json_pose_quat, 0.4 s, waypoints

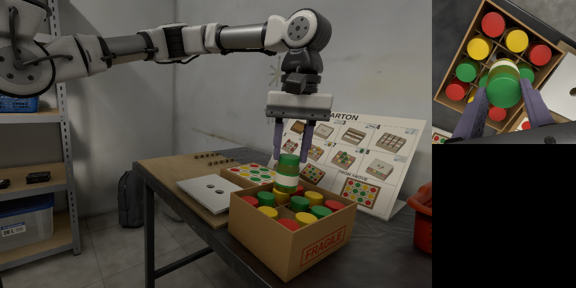R 669 -295 193, 0 0 -100, -68 73 0, 40. Base. Camera 300 -546 302, 58 79 -22, 81 -58 6
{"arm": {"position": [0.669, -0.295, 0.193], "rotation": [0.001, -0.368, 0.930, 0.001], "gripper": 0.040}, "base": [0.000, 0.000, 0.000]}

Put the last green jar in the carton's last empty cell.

{"arm": {"position": [0.669, -0.298, 0.149], "rotation": [0.001, -0.367, 0.930, 0.000], "gripper": 0.030}}
